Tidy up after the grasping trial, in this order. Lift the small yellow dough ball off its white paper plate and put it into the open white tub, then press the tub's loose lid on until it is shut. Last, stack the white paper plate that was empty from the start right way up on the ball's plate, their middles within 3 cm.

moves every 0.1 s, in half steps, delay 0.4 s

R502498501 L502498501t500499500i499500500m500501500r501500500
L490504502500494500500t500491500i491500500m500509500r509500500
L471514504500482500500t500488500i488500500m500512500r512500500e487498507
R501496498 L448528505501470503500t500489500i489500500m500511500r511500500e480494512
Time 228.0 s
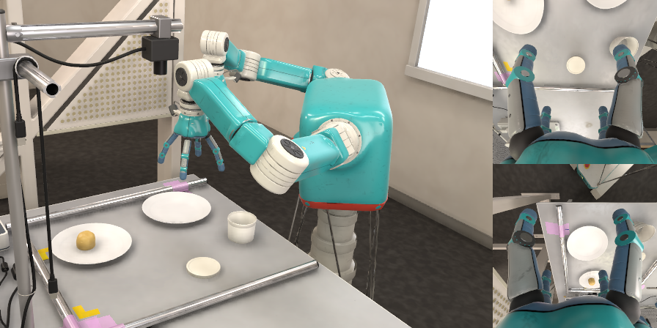C523 R482630653500600500485500401126t500427623i572500623m500572623r428500623e505605716 L475631560500600499516501599126t500573623i573500623m500427623r427500623e523609518

L429538507503458504500t500492500i489500500m500511500r511500500e470496519
L419546509503452504500t500494500i489500500m500511500r511500500e458508526
L417548510501450503500t500495500i489500500m500511500r511500500
L417548510501448503500t500495500i489500500m500511500r511500500
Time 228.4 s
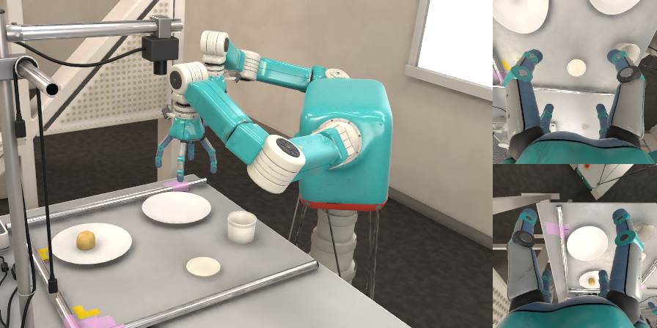C523 R482630653500600500485500401126t500427623i572500623m500572623r428500623e505605716 L470634560500600499506501600112t500563623i563500624m500437624r437500624e522609518

L415548509502446505500t500494500i489500500m500511500r511500500
L415550509502448505500t500492500i491500500m500509500r509500500
L414552511502450505500t500491500i495500500m500505500r505500500
L411556511502454505500t500491500i497500500m500503500r503500500
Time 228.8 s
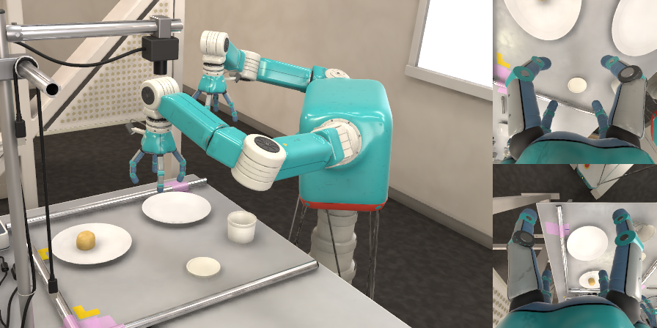C523 R482630653500600500485500401126t500427623i572500623m500572623r428500623e505605716 L452644562498600500471499596092t500555624i551500623m500449623r449500623e513611524

L412558510501460503500t500503500
L418560508501468503500t500496499i487500498m500513498r513500498
L421558510501476503500i499500500m500501500r501500500
L436550508501486503500t500492499i493500499m500507499r507500499
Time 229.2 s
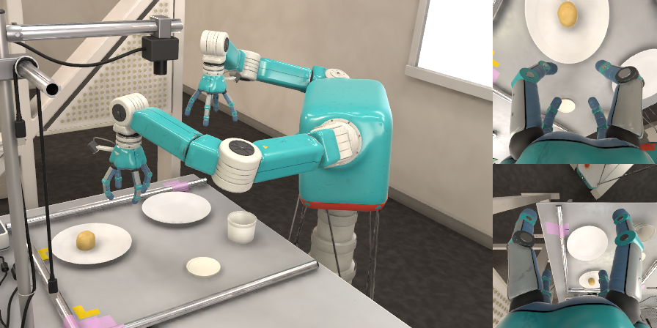C523 R482630653500600500485500401126t500427623i572500623m500572623r428500623e505605716 L433656564495600500437497578074t500546624i541500624m500459624r459500624e502617534

L454538506t500497500i505500500m500495500r495500500
L474520503i504500500m500496500r496500500
L491506500499500502500
hold
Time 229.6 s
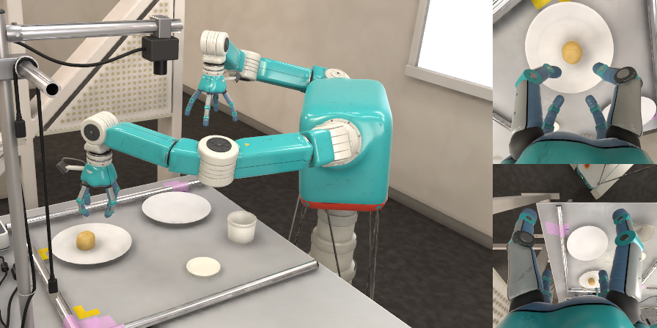C523 R482630653500600500485500401126t500427623i572500623m500572623r428500623e505605716 L416669565494600499422496562064t500542623i535500623m500465623r465500623e491623550

hold
hold
hold
hold
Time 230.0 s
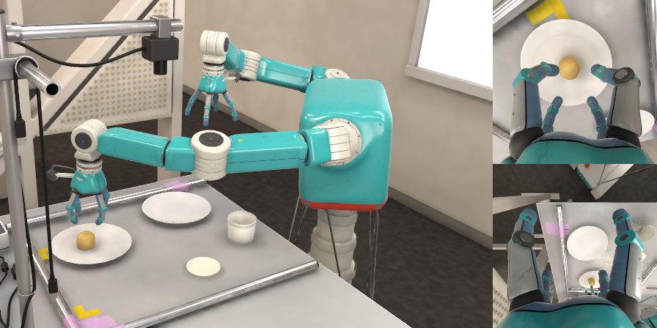C523 R482630653500600500485500401126t500427623i572500623m500572623r428500623e505605716 L411674566493600499421495561065t500540623i539500623m500461623r461500623e486623561

L504494502
hold
hold
hold
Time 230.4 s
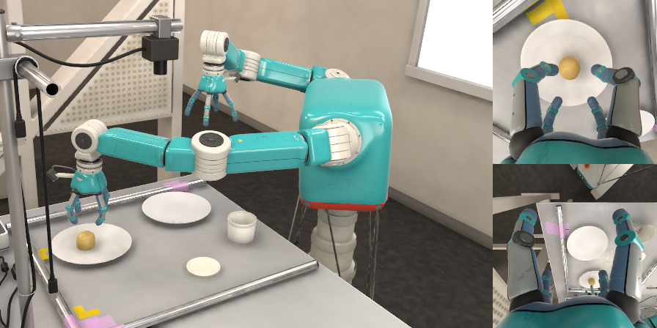C523 R482630653500600500485500401126t500427623i572500623m500572623r428500623e505605716 L411674566493600499421495561066t500540623i539500623m500461623r461500623e486624560

L498518490
L495540484
L492552485
L494552490
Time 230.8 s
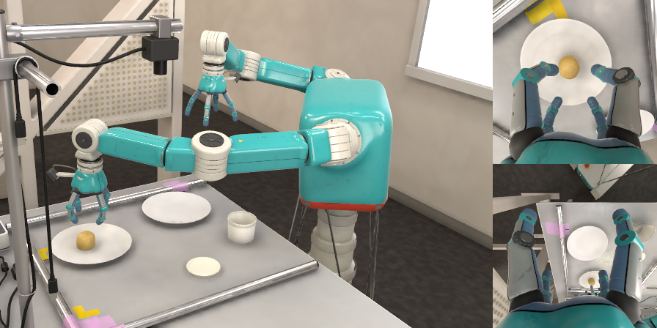C523 R482630653500600500485500401126t500427623i572500623m500572623r428500623e505605716 L411673566493600499421495562066t500540623i539500623m500461623r461500623e486624560

L496546496
L497536496
L500518500
L502504501
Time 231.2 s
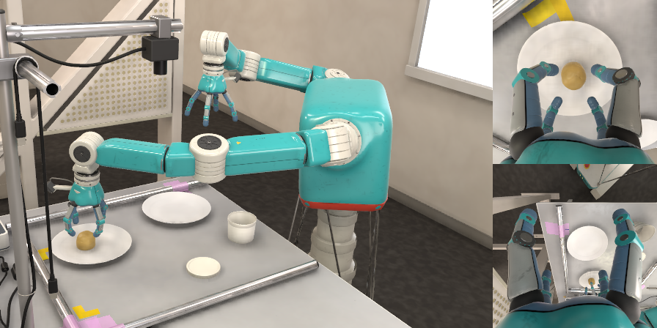C523 R482630653500600500485500401126t500427623i572500623m500572623r428500623e505605716 L409682563493600499421495562066t500540623i539500623m500461623r461500623e486626563

L501498498
Lt500496500i496500500m500504500r504500500
Lt500495500i495500500m500505500r505500500
hold
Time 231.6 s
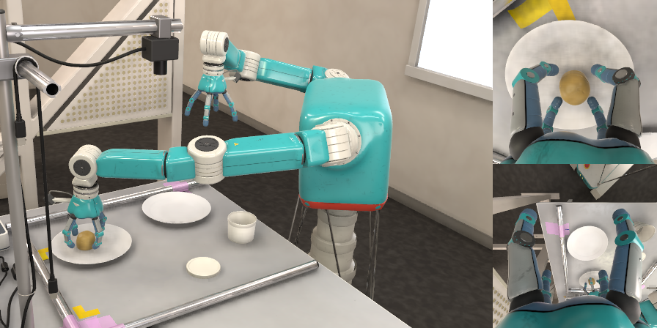C523 R482630653500600500485500401126t500427623i572500623m500572623r428500623e505605716 L409689563493600499421495562066t500540623i539500623m500461623r461500623e485630568

Lt500495500i495500500m500505500r505500500
Lt500495500i495500500m500505500r505500500
Lt500495500i495500500m500505500r505500500
Lt500495500i495500500m500505500r505500500
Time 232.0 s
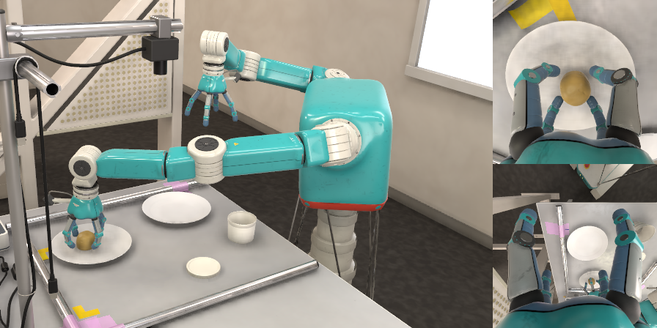C523 R482630653500600500485500401126t500427623i572500623m500572623r428500623e505605716 L409689562493600499421495562059t500536623i536500623m500464623r464500623e484630568

Lt500495500i495500500m500505500r505500500
Lt500496500i495500500m500505500r505500500
Lt500495500i495500500m500506500r505500500
Lt500495500i495500500r506500500
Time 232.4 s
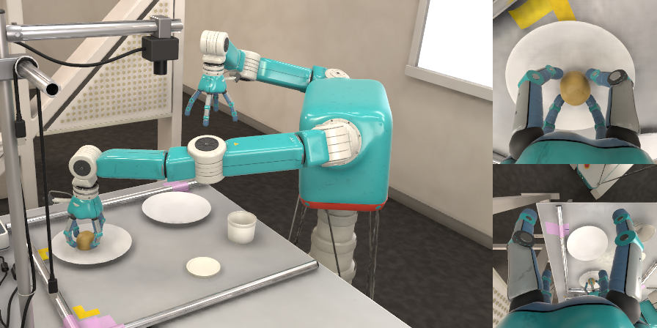C523 R482630653500600500485500401126t500427623i572500623m500572623r428500623e505605716 L409689563493600499421495562048t500530623i531500623m500469623r469500623e484630568

Lt500494500i494500500m500507499r507500499
Lt500494499i494500499m500508499r508500499
Lt500498499i493500499m500503499r503500499
Lt500496498i495500498m500505498r505500498
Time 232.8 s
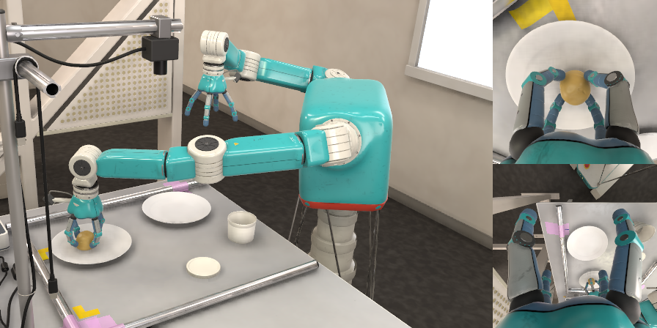C523 R482630653500600500485500401126t500427623i572500623m500572623r428500623e505605716 L409689563493600499421495562043t500527624i528500624m500470624r470500624e484630568

R502496501 L503498499t500492497i490500496m500510496r510500496
R502486501e502490501 L502488501m500511496r511500496e500490504
R503476499e504478500 L502476501e500476518
R503472499e504474500 L502470501m500510497r510500497e496468534
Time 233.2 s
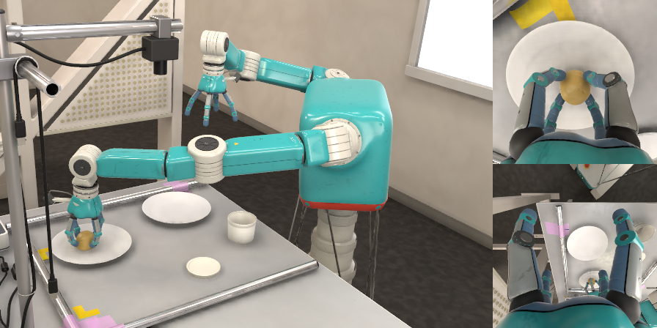C523 R482630653500600500485500401126t500427623i572500623m500572623r428500623e505605716 L409689563493600499421495562042t500526624i526500624m500470624r471500624e484629568

R503484499 L504482502e496476538
L502494501e497490523
hold
hold
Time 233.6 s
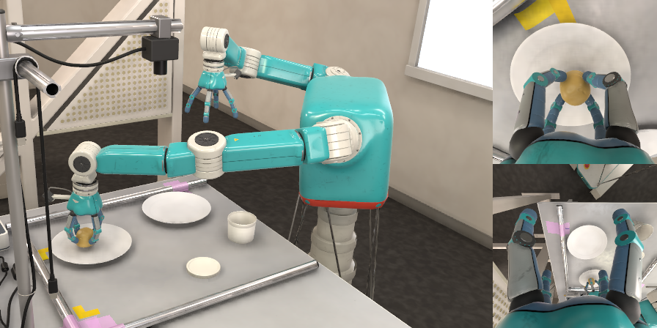C523 R482626653500600500485500401126t500427623i572500623m500572623r428500623e506602715 L409686563493600499421495562039t500525624i525500623m500472623r472500623e484627569

hold
R502496501
hold
L504494502e506506470
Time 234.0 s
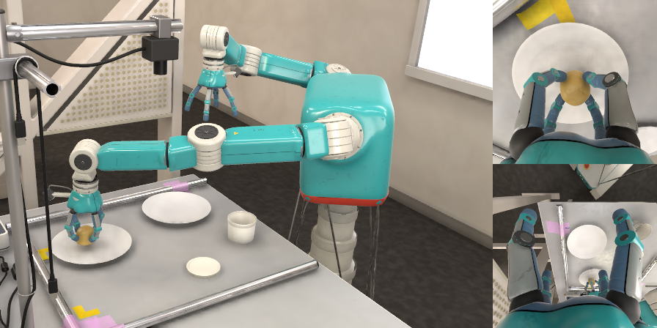C523 R482626653501600500485500401126t500427623i572500623m500572623r428500623e506600715 L409685563493600499421495562039t500524623i525500623m500472623r472500623e484624575

L513482502e518514424
L521474499
L524468501
L536460509
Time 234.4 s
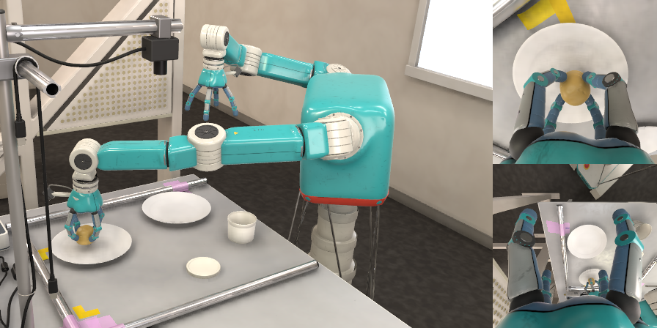C523 R482626653501600500485500401126t500427623i572500623m500572623r428500623e506600715 L409685563493600499421495562039t500524623i525500623m500472623r472500623e484624575

L550450512
L565448513
L582450519501500498500
L596456523500500496500
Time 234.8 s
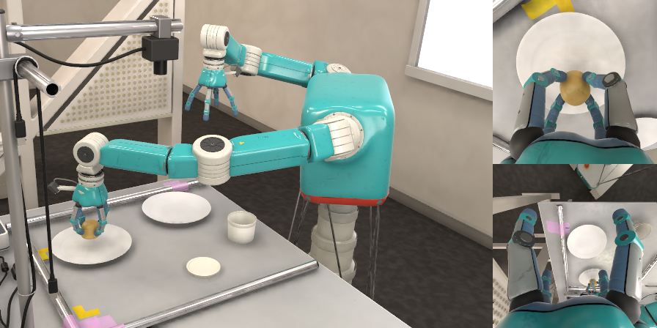C523 R482626653500600500485500401126t500427623i572500623m500572623r428500623e506600715 L413680564493600499421495562038t500524623i525500623m500472623r473500623e488626559

L602466524
L604474525502500496500
L605478526502500496500
L605480526500500496500
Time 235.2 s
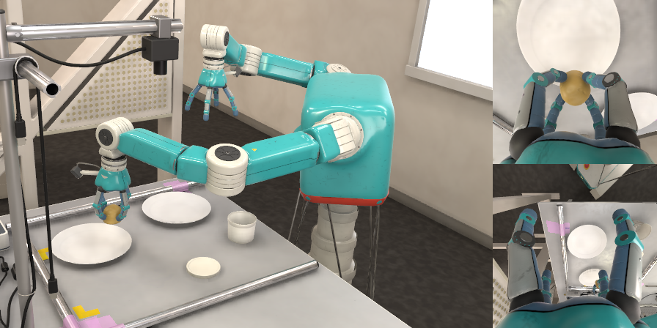C523 R482626653501600500485500401126t500427623i572500623m500572623r428500623e506600715 L428670567493600499421495561038t500524623i525500623m500473623r473500623e496624542

L605482526500500496500
L605482526502500496500
L605482526502500496500
L603480527503500495500
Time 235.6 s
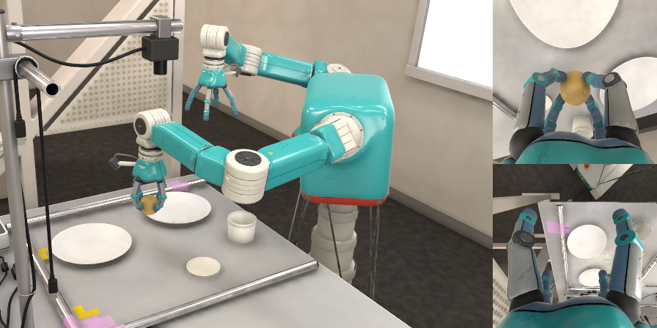C523 R482626653501600500485500401126t500427623i572500623m500572623r428500623e506600715 L450665573495600499421497561038t500524623i525500623m500473623r473500623e507621529

L599480525
L588484522500500496500
L565486517
L541490512
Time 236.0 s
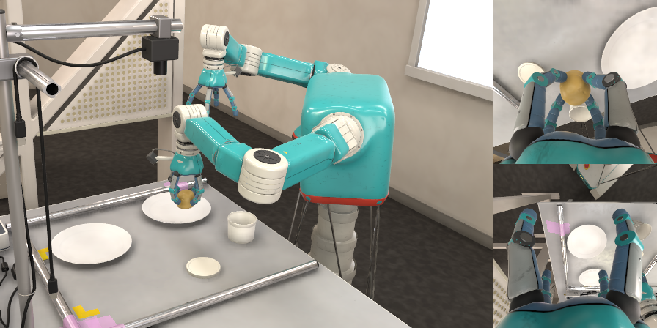C523 R482626653501600500485500401126t500427623i572500623m500572623r428500623e506600715 L473662578497600499420498561038t500524623i525500623m500473623r473500623e516617521

L520492505
hold
hold
hold
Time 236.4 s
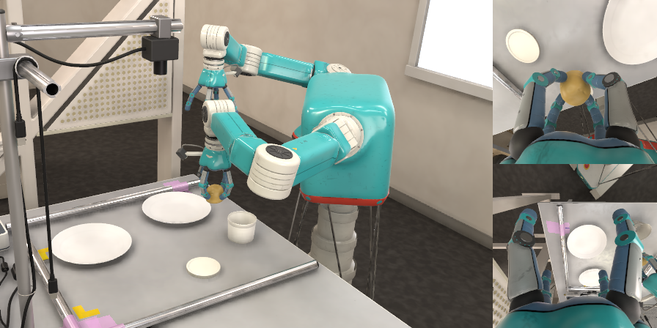C523 R482626653501600500485500401126t500427623i572500623m500572623r428500623e506600715 L490659583499600499420500560038t500524623i525500623m500473623r473500623e521613518

hold
R503492499 L502498501
R503486499e501500498 Le500496500
R503480499
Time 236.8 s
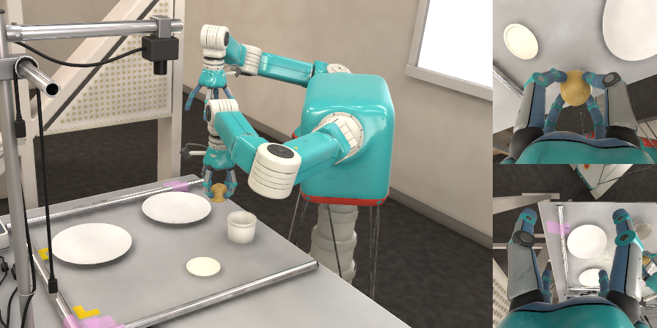C523 R482626653500600500485500401126t500427623i572500623m500572623r428500623e506600715 L491659583500600500420500560038t500524623i524500623m500473623r473500623e521612518

R503476499e502488496 Le504486497
R502472501e504482497 Le505484498
R502466501e504472500 L500498500e503482499
R502466501e504470500 Le503486499
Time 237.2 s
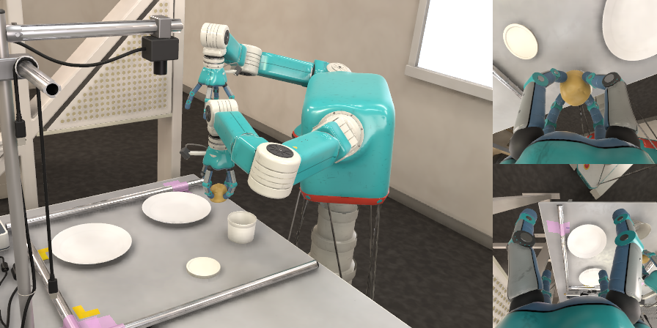C523 R482624653500600500485500401126t500427623i572500623m500572623r428500623e506600715 L491659583500600500420500561038t500524623i524500623m500473623r473500623e521612518

R503460499e505462498 Le504482500
R503458499e505460498 Le502482501
R502456501e505462498 Le503484499
R500454500e504462496 L500496500e502486501
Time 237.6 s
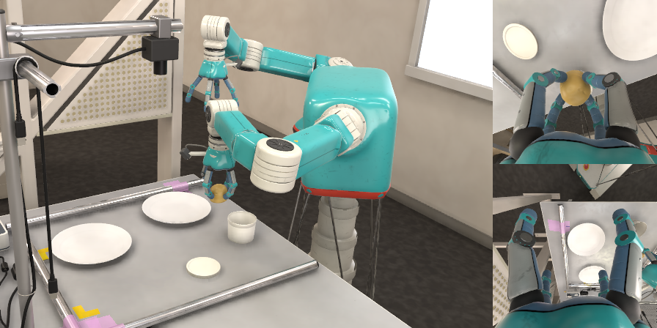C523 R482618653500600500485500401126t500427623i572500623m500572623r428500623e507596714 L491659583500600500420500561037t500524623i524500623m500473623r473500623e522609518

R503452499e504458496 Le504482502
R503454499e504458500 Le504480502
R502456501e504458500 Le504480502
R500456500e503458499 Le504480502
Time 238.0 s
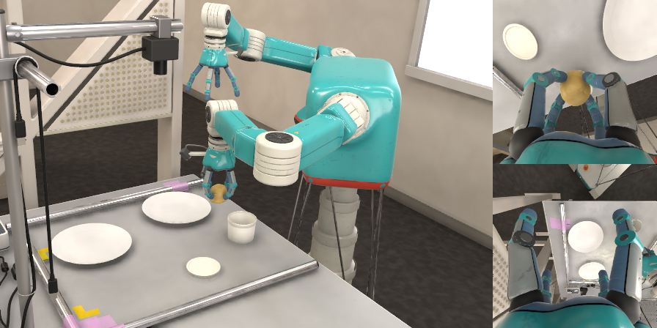C523 R482609653501600500485500401126t500427623i572500623m500572623r428500623e508588714 L491660583500600500420500561037t500524623i524500623m500473623r473500623e522605518

R502458501e503460499 Le504480502
R503460499e502460501 Le503480504
R503464499e502464501 Le503482504
R502468501e502470501 L500496500e501484503
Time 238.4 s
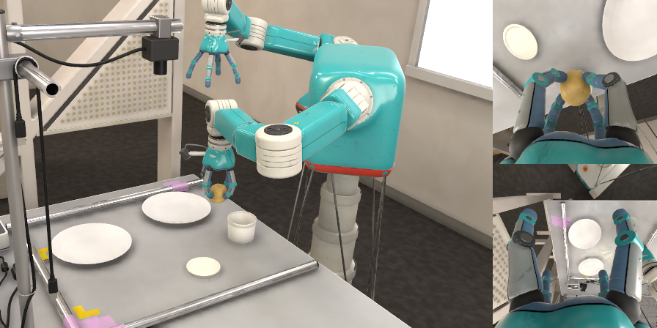C523 R482600653501600500485500401126t500427623i572500623m500572623r428500623e509578713 L491659583500600500421500561037t500524623i524500623m500473623r473500623e523601518

R502472501e502476501 Le502488501
R500476500e501480498 L502494501e502490501
R501480498e501482498
R503486499
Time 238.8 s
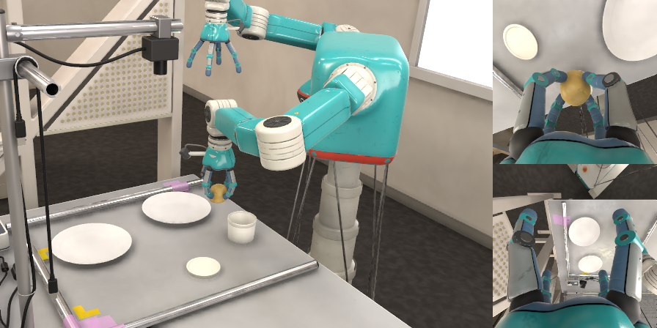C523 R482592653500600500485500401126t500427623i572500623m500572623r428500623e509570713 L491659583500600500421500561037t500524623i524500623m500473623r473500623e523597519

hold
hold
hold
L521496504
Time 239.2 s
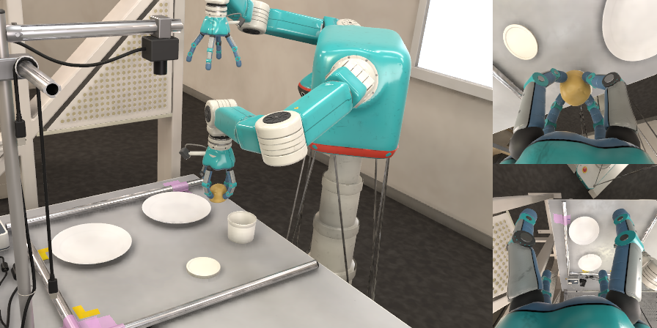C523 R482589653501600500485500401126t500427623i572500623m500572623r428500623e509565713 L491659583500600500421500561037t500524623i524500623m500473623r473500623e523595520

L540500509
L559504512
L569504514
L561502513
L545502509
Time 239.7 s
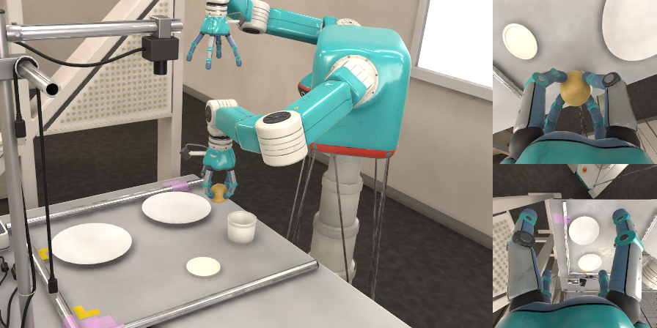C523 R482588653501600500485500401126t500427623i572500623m500572623r428500623e509565713 L493659583500600500421500561037t500524623i524500623m500473623r473500623e524595519

L524500505
hold
hold
hold
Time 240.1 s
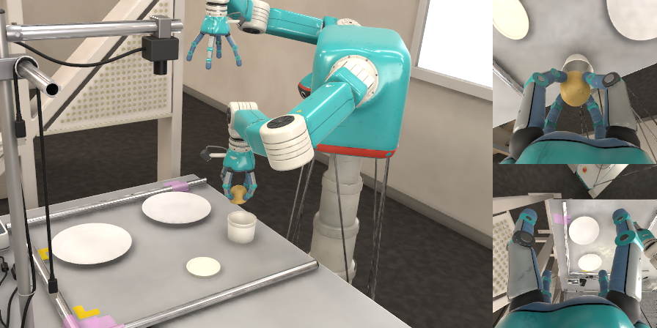C523 R482588653500600500485500401126t500427623i572500623m500572623r428500623e509565713 L506661586500600500421500561037t500524623i524500623m500473623r473500623e526597518

L503520504
L505542507
L505552507
L502550505
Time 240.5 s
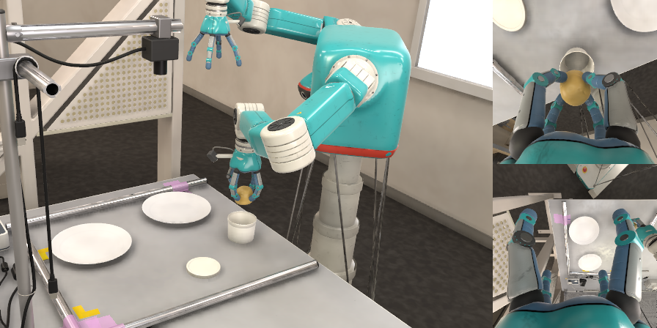C523 R482588653500600500485500401126t500427623i572500623m500572623r428500623e509565713 L509661587500600500421500561037t500524623i524500623m500473623r473500623e527597518

R502496501 L503544504
L502536501
L502520501
L502504501
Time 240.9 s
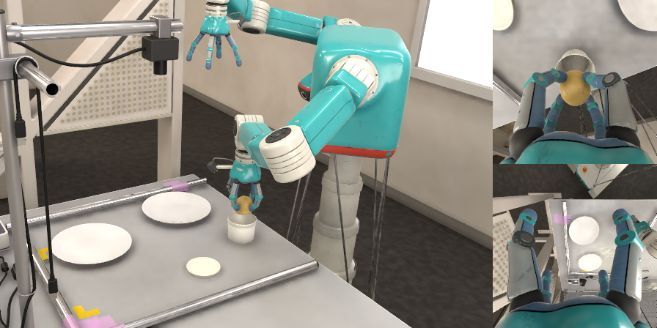C523 R482588653500600500485500401126t500427623i572500623m500572623r428500623e509565713 L509671588500600500421500561037t500524623i524500623m500473623r473500623e527603519

Lt500497499i496500499m500505499r505500499
Lt500504500i503500500m500499500r499500500
Lt500508500i507500500m500495500r495500500
Lt500508500i508500500m500495500
